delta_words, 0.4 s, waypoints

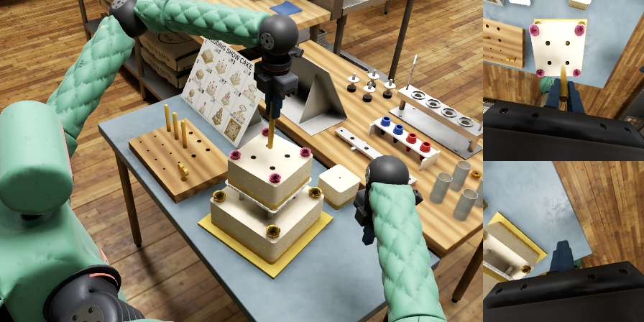R 313 887 727, 0 100 0, 36 1 -93, 0. L 86 690 970, -1 100 1, 58 1 -81, 14. Base. Camera 1151, 1 66 75, 100 -1 0

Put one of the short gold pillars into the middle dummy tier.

R left 1 away 2 tipaway 0 L right 9 down 43 near 11 tipaway 0 close 14 B500500500
